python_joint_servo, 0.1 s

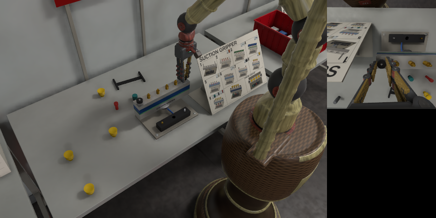R joints -7 -2 36 107 0 39 11, 476 52 175, 0 0 -100, 8 100 0, 27. Torso joints 284. Base. Camera -195 831 1018, 50 -48 -72, -70 -72 -1
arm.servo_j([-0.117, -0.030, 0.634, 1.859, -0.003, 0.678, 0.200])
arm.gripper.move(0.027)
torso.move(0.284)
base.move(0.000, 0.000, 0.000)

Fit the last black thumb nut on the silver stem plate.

arm.servo_j([-0.121, -0.031, 0.638, 1.862, -0.007, 0.666, 0.679])
arm.gripper.move(0.020)
